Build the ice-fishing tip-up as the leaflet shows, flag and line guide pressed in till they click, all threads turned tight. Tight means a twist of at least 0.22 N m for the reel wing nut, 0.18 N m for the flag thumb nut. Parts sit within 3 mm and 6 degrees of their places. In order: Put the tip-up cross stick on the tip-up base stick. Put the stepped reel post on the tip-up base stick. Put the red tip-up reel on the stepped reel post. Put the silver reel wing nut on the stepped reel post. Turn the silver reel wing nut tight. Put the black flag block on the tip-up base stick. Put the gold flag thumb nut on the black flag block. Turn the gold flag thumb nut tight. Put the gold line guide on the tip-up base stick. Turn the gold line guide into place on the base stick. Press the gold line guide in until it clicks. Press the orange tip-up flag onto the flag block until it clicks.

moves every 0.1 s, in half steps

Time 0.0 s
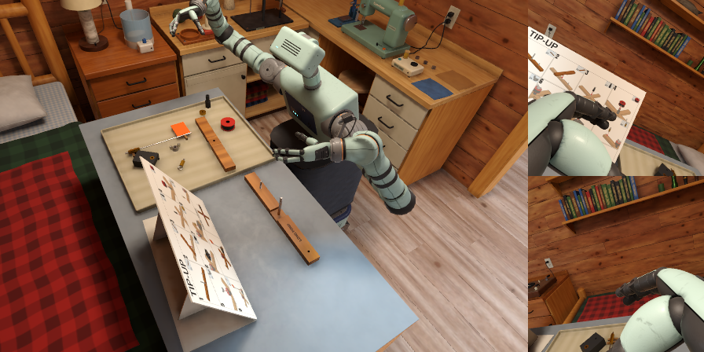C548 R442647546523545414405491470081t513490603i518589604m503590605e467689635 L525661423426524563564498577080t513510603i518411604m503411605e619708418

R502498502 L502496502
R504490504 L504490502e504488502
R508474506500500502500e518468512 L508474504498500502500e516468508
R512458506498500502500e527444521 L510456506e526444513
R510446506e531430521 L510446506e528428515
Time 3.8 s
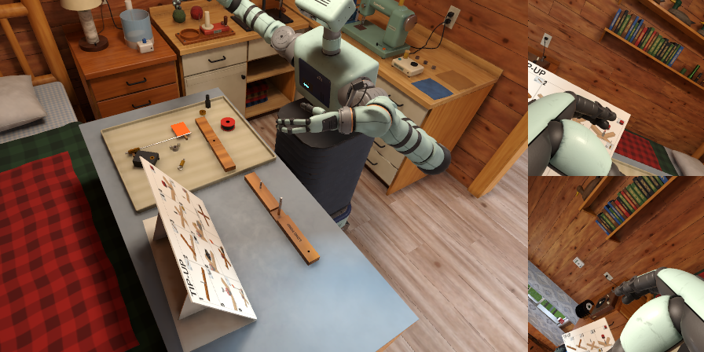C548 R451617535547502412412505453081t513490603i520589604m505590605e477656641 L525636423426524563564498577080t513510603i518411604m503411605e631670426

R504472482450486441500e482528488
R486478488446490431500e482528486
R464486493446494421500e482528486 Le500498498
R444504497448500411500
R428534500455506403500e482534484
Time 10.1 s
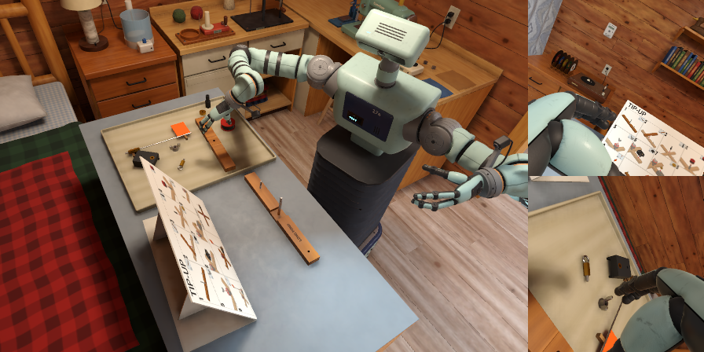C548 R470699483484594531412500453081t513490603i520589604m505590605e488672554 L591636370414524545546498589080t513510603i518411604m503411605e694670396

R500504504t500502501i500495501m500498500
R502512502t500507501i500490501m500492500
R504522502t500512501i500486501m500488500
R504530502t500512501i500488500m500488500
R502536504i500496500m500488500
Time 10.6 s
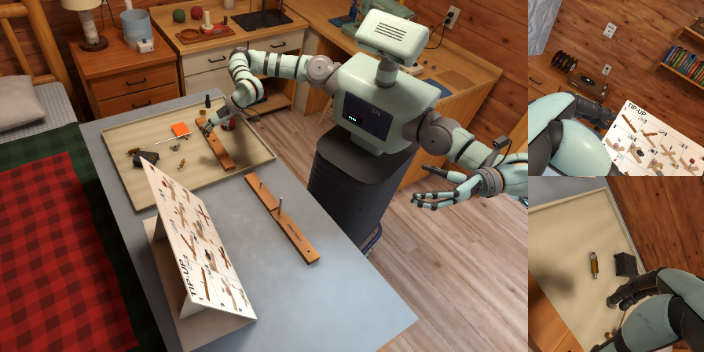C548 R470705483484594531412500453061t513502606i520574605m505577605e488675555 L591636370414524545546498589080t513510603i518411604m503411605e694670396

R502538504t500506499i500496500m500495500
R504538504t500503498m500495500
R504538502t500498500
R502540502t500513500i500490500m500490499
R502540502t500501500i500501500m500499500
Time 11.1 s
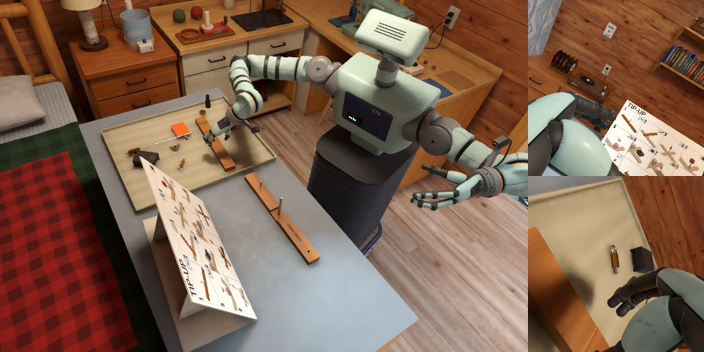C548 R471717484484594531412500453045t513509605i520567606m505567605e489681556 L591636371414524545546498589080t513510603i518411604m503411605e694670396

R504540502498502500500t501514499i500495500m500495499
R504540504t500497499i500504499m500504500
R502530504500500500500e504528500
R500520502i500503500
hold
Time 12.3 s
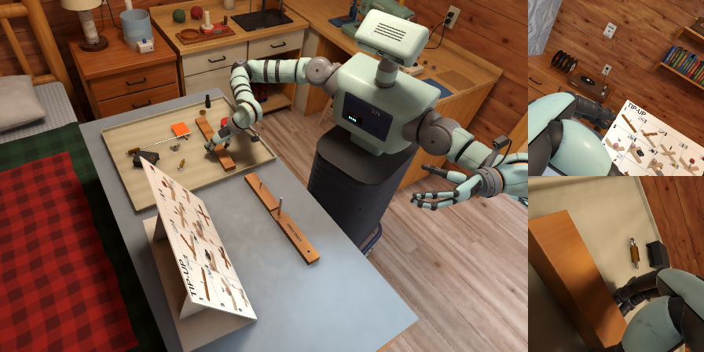C548 R471726484484594530411500453042t513513604i519568606m505567605e490688556 L591636371414524545546498589080t513510603i518411604m503411605e694670396

Rt500504500i501495500m500495500
Rt500499500i501495500m500495500
Ri500495500m500501500
Ri500494500
Ri500494500
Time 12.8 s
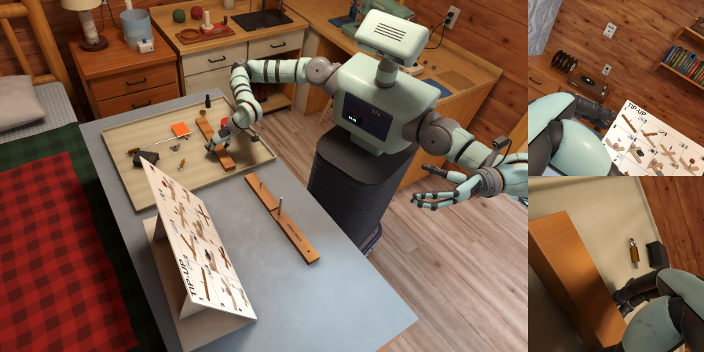C548 R471726484484594530411500453039t513512604i520563606m505565605e490688556 L591636371414524545546498589080t513510603i518411604m503411605e694670396

Rt500507499i500496499m500497499
Rt502523495i499490497m500489497
Rt503536489i498483495m499483495
Rt503536488i498481495m499484495
Rt502527492i499485496m500488496
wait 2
Rt503530490i498484496m499486496
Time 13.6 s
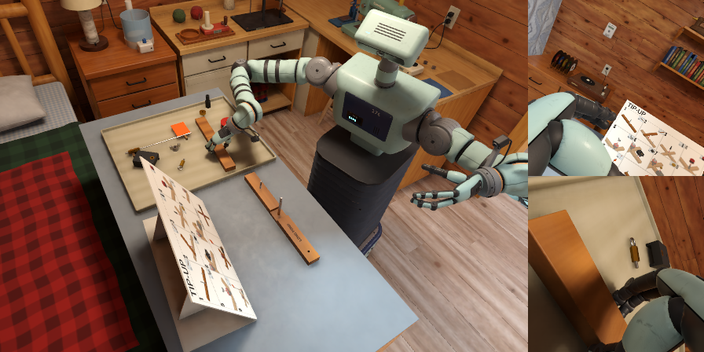C548 R471726484484594530411500454034t513515604i520562605m506562604e490688556 L591636371414524545546498589080t513510603i518411604m503411605e694670396

Rt503534488i498482495m499484495
Rt504537485i497480494m499483494
R500496502t503531490i498483496m499486496
R500492502t502526492i499486496m499488496
R500476500500498500500
R500458492500494500500m500488496
R501442470500484502500i498486497
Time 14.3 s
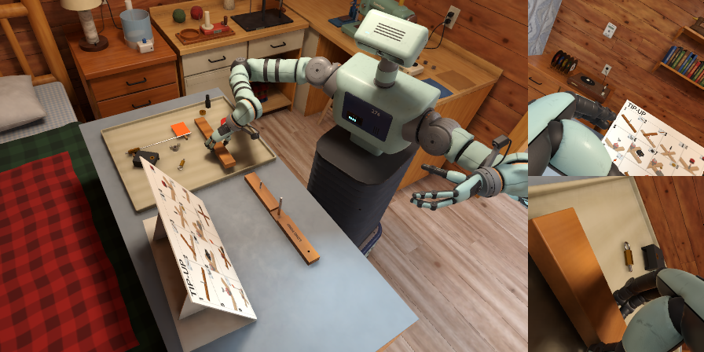C548 R471721483484594530412500452034t513515604i520562605m505562605e490685556 L591636371414524545546498589080t513510603i518411604m503411605e694670396

R501432446500472502500t502528491i498485496m500487495
R508434422502460502500t503532489i498483496m499485495
R517442404502450504500t503535487i498481495m499483494
R529450395500446504500t504537485i498480494m499482493
R543458393500446504500
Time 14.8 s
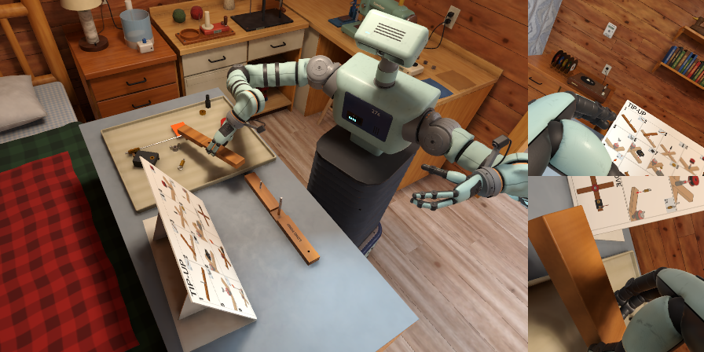C548 R473707463473593524434500425034t513516604i520562605m505562605e487685539 L591636370414524545546498589080t513510603i518411604m503411605e694670396

R559466398500446504500
R571472404500444504500
R580480412500444504500e518520424
R588484418498446504500
R598490429498446504500
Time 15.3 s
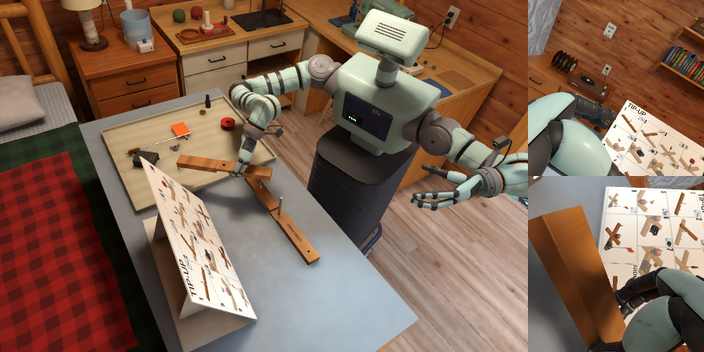C548 R493699433460592506485500401034t513516604i520562605m505562605e491688517 L591636370414524545546498589080t513510603i518411604m503411605e694670396

R606494439498446504500
R609498451498446504500
R613502463498448504500
R613504477498450502500e527524459
R604506491500452502500e527526465
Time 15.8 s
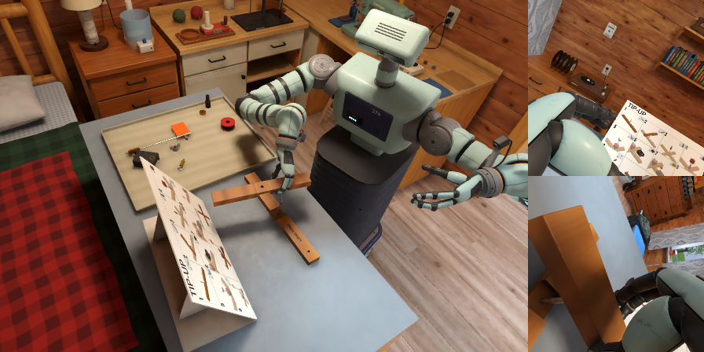C548 R523700419459590485534499406034t513516604i520562605m505562605e498692503 L591636370414524545546498589080t513510603i518411604m503411605e694670396

R580508500500464502500e519520476
R552506503498478500500
R524502505498488500500
R508498504500496500500
hold
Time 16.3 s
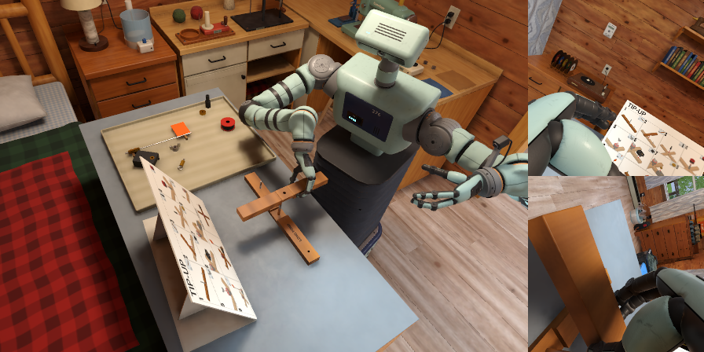C548 R536701418462590477552500415034t513516604i520562605m505562605e500695499 L591636370414524545546498589080t513510603i518411604m503411605e694670396

Rt502536486
hold
R496502506
R494508508498500502500
R492514508498500504500
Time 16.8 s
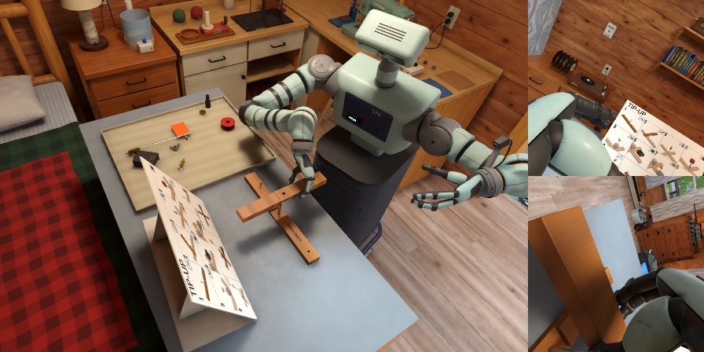C548 R535703419462589476552500415034t512516604i520562605m505562605e500696500 L591636370414524545546498589080t513510603i518411604m503411605e694670396

R494518508
R496516506
R498512504
R500506502
R500504502
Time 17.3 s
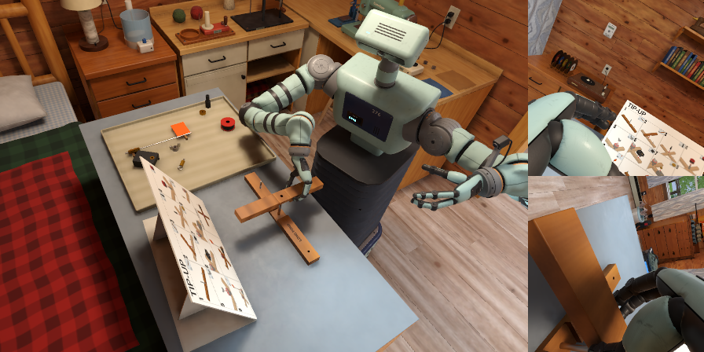C548 R534707419461589476552500415034t512516604i520562605m505562605e500699502 L591636370414524545546498589080t513510603i518411604m503411605e694670396

hold
hold
hold
R500492504
R500488504
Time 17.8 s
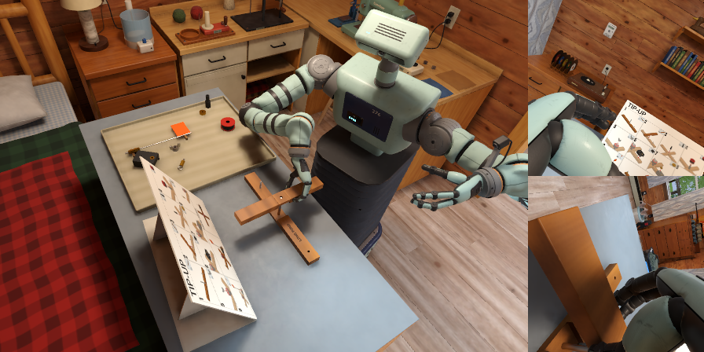C548 R534708419461589476552500415034t512516604i520562605m505562605e500699503 L591636370414524545546498589080t513510603i518411604m503411605e694670396

R500484504
R500482504
R500482502
R500486502
hold
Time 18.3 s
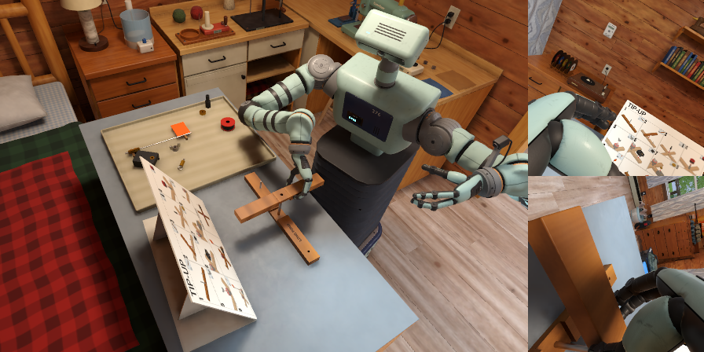C548 R534704419461589476552500415034t512516604i520562605m505562605e500697502 L591636370414524545546498589080t513510603i518411604m503411605e694670396

hold
hold
R502500504498500500500
R502504504
R502508502498500500500
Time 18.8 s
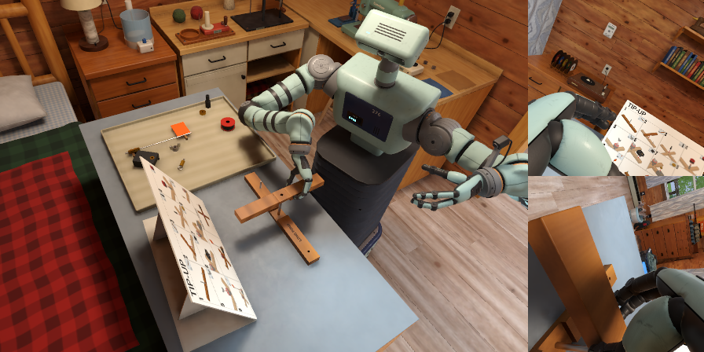C548 R534705419461589476552500415034t512516604i520562605m505562605e500698502 L591636370414524545546498589080t513510603i518411604m503411605e694670396

R502510502
R500508504
R500504504t504537485i498480495m500482492
hold
R500498502
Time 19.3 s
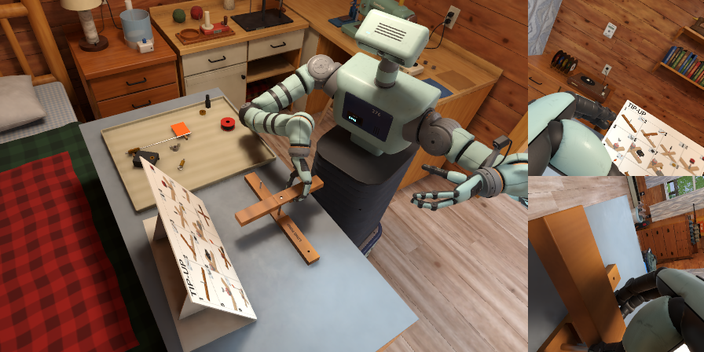C548 R534708419461589475552499415034t512516604i520562605m505562605e500700503 L591636370414524545546498589080t513510603i518411604m503411605e694670396

hold
hold
R502492504
R502490504
R500484504
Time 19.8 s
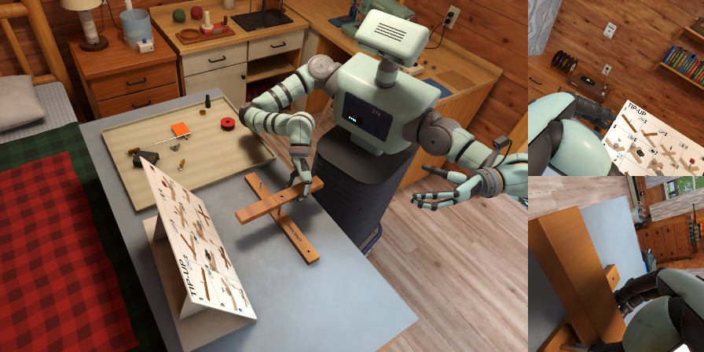C548 R534707419461589475552499415034t512516604i520562605m506562605e500699503 L591636370414524545546498589080t513510603i518411604m503411605e694670396

R500480504
R500484504
R500488504
hold
R502494502
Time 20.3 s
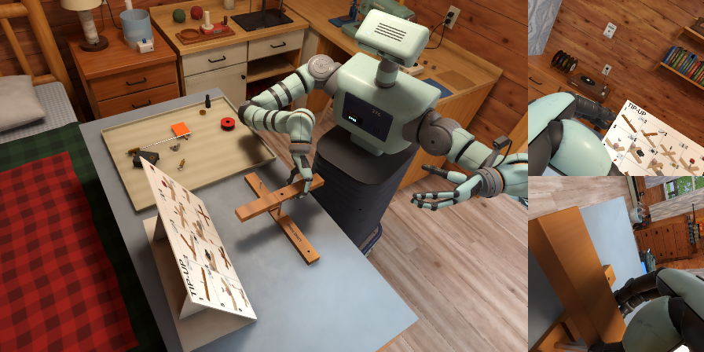C548 R534705420461589475552499415034t512516604i520562605m506562605e500697502 L591636370414524545546498589080t513510603i518411604m503411605e694670396

hold
hold
R500500504500500496500
R500504504500500494500
R500508504
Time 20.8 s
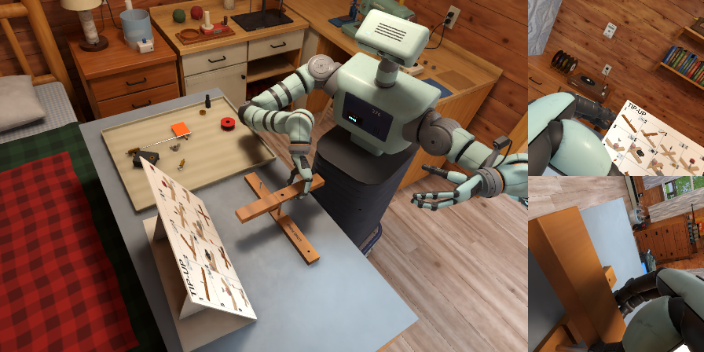C548 R534705419463590476552498415034t512516604i520562605m506562605e500698503 L591636370414524545546498589080t513510603i518411604m503411605e694670396

R500510504
R500508504500500500500
R500504502
hold
hold
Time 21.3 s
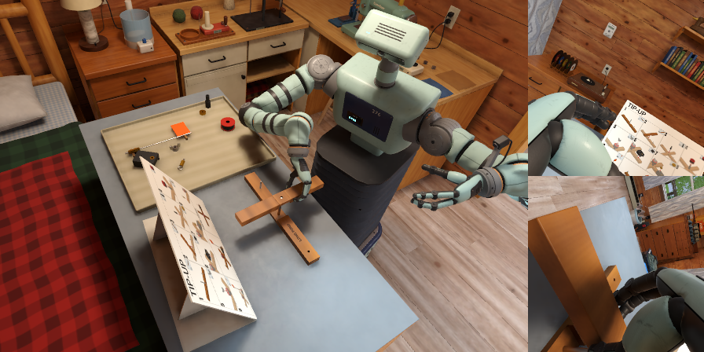C548 R534708419464590476552498415034t512516604i520562605m506562605e500700503 L591636370414524545546498589080t513510603i518411604m503411605e694670396

R500496504
hold
hold
Re488476506
Re474442511
Re470426513
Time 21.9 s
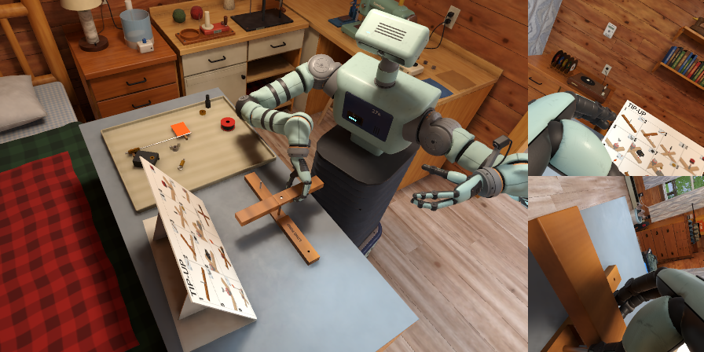C548 R534708419463590476552498415034t512516604i520562605m506562605e497693505 L591636370414524545546498589080t513510603i518411604m503411605e694670396

Re474422511
Rt505537485e484440508
hold
hold
hold
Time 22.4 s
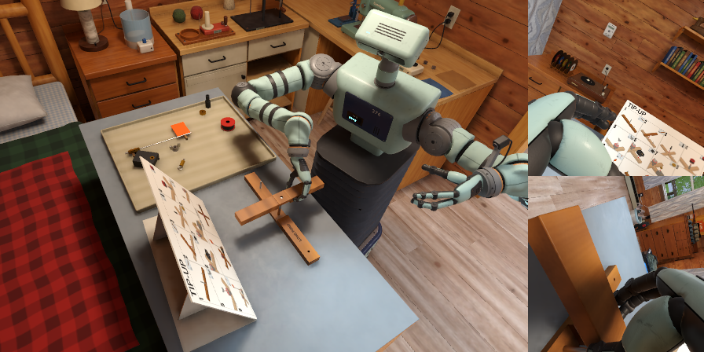C548 R534708419464590476552498415034t514516604i520562605m506562605e493681507 L591636370414524545546498589080t513510603i518411604m503411605e694670396

R502514504
R502536504
R502550502
R502556502498500498500
R500546504494500498500
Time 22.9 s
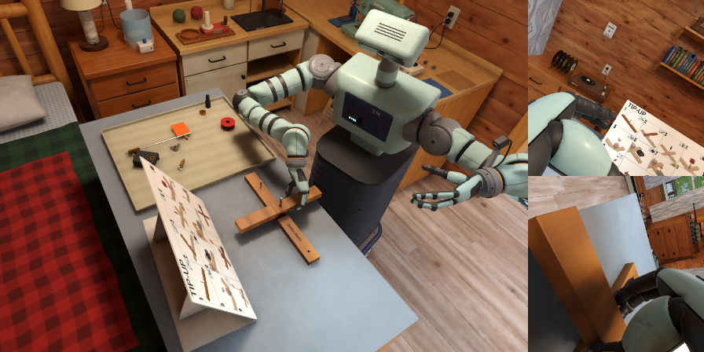C548 R534720419465590475552497415034t514516604i520562605m506562605e494689508 L591636370414524545546498589080t513510603i518411604m503411605e694670396

R500530506492500496500
R500518506492500496500
R500510506494500498500
R500508504502500502500
R500508502510500506500
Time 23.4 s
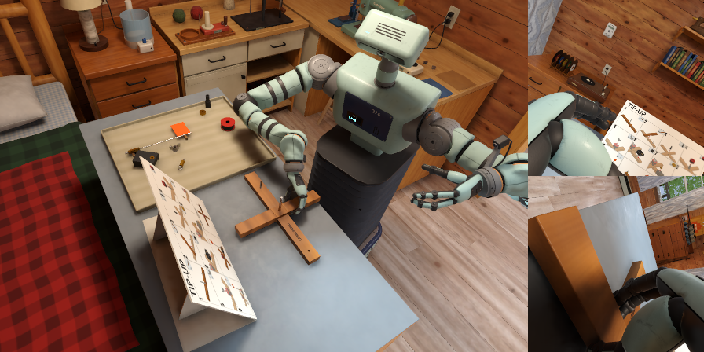C548 R534726420466590473552495415034t514516604i520562605m506562605e495695511 L591636370414524545546498589080t513510603i518411604m503411605e694670396

R500508500
R500508502504500502500
hold
hold
R500500502
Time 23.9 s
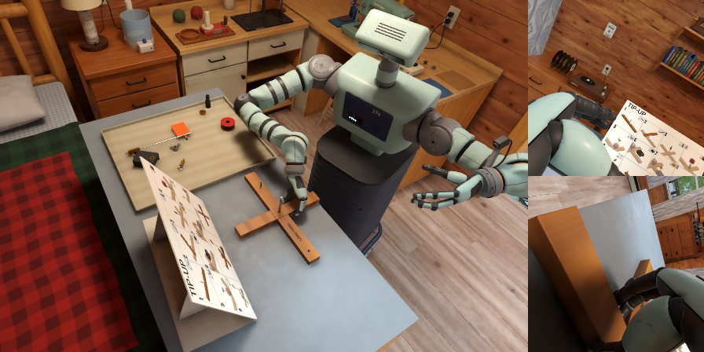C548 R534727420464590476552498415034t514516604i520562605m506562604e495694509 L591636370414524545546498589080t513510603i518411604m503411605e694670396

hold
Rt502529491i498485497m499486495
Rt501510498i499495499m500495498
R500496502t500499500i500501500m500501500
R500492502t500499500i500501500m500501500
R500484502t500499500i500502500m500501500
R500470504t500499500i500502500m500502500
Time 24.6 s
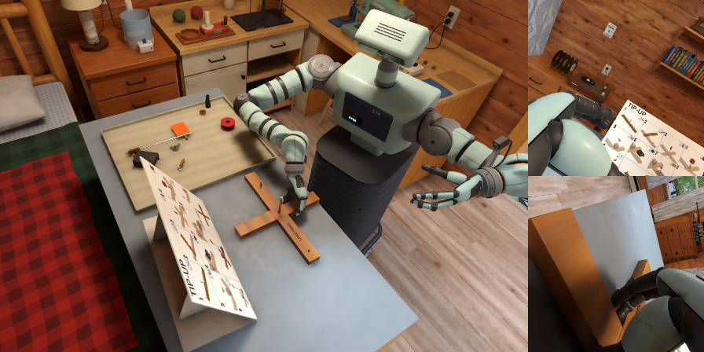C548 R534726419464590476552498415039t513513604i520564605m506564605e495694509 L591636370414524545546498589080t513510603i518411604m503411605e694670396

R500452506t500494500i500505500m500506500
R494432512500506498500t500489500i500510500m500511501
R487414522502514496500t500492500i500508500m500509500
R477400541504522494500m500504500
R464398557504530492500t499500500
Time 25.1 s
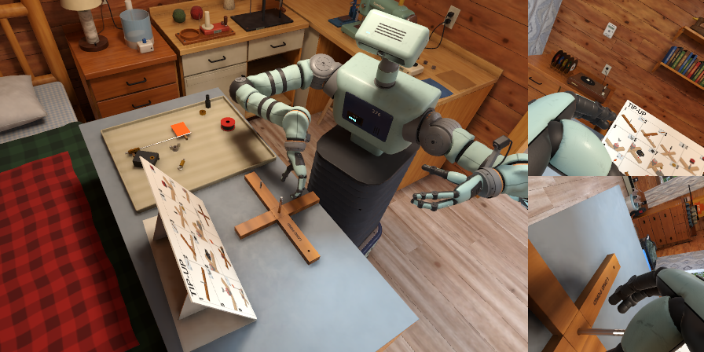C548 R530704426465592482541498409057t513504604i520574606m506574605e491679511 L591636370414524545546498589080t513510603i518411604m503411605e694670396

R456404571504534492500
R452410583504536492500
R446422591504536490500
R441432594504536490500
R439442600504534490500
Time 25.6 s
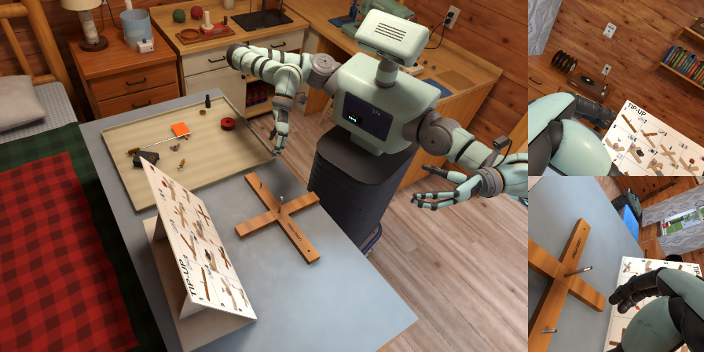C548 R516683450469595495508498400056t512505605i520574606m506574605e487659532 L591636370414524545546498589080t513510603i518411604m503411605e694670396

R437452604504534490500
R433460606504532492500
R433468610502528494500
R433478612502524496500
R431486614502522498500
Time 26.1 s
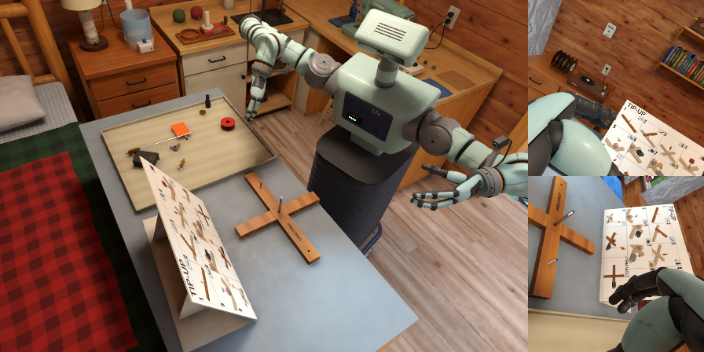C548 R498675480475597504482499402056t512505605i520574606m506574605e497649568 L591636371414524545546498589080t513510603i518411604m503411605e694670396

R431494614502522498500
R433500614502520500500
R433508612502520500500
R433516612500520500500e588480558
R435524608500518500500
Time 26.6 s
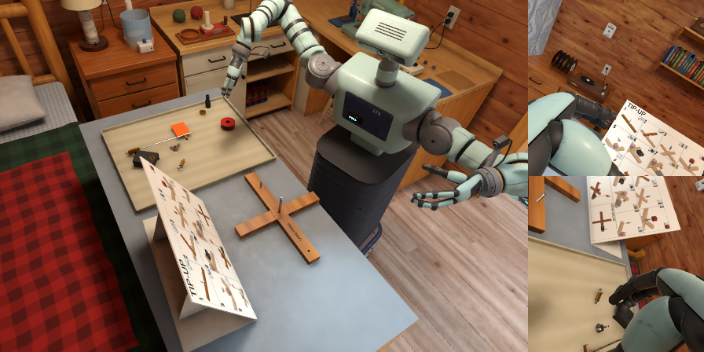C548 R479677511477597508464499407056t512505605i520574606m506574605e524640594 L591636371414524545546498589080t513510603i518411604m503411605e694670396

R437532608502518500500
R437544604502520500500
R441554600502520500500
R445564595502520500500e516510510
R448574589502518500500
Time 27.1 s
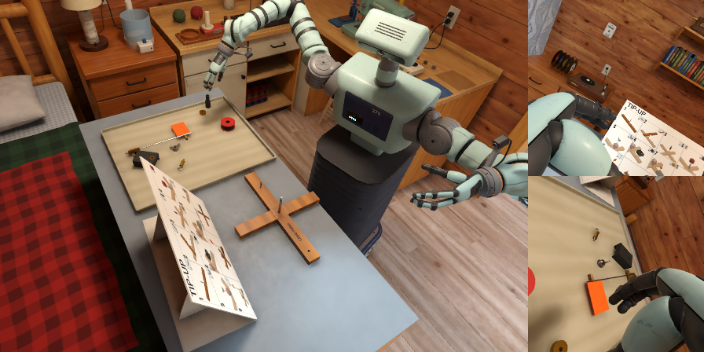C548 R462693538479597512448499415056t512505605i520574606m506574605e536640601 L591636371414524545546498589080t513510603i518411604m503411605e694670396

R452582579502518500500
R460584567502518500500
R475568545502514500500
R487544526502508500500
R496520512
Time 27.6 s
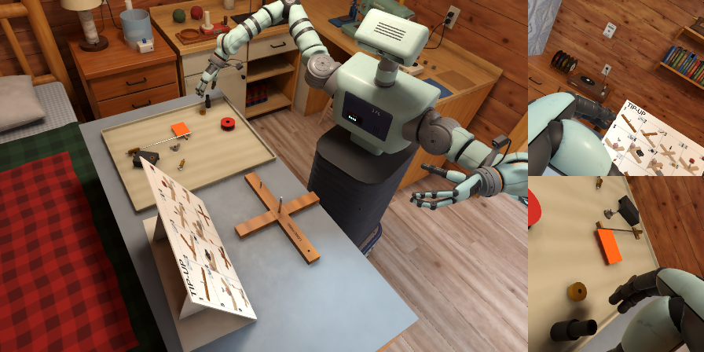C548 R454710552482597515438500421056t512505605i520574606m506574605e534642600 L591636371414524545546498589080t513510603i518411604m503411605e694670396

R500504504
R502498500500500502500
hold
hold
R500498500
